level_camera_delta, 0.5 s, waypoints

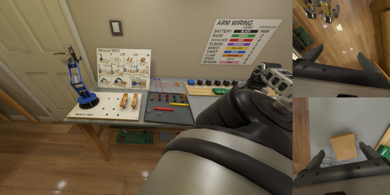R 534 391 410, 0 100 1, -41 0 91, 110. L -364 111 -199, 0 100 0, -67 0 -75, 110. Base. Head -48 40. Camera 454, 0 64 77, 100 0 0

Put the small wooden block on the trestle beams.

R508501512 L500500500
